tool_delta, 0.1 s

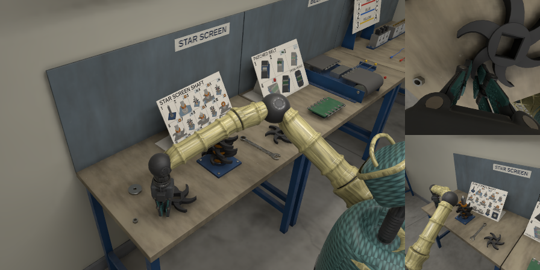R -145 1043 911, 0 100 0, 100 0 -5, 15. Base. Camera 1062, 0 60 80, 100 0 0

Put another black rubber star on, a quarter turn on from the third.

R500500495500500500485 B500500500
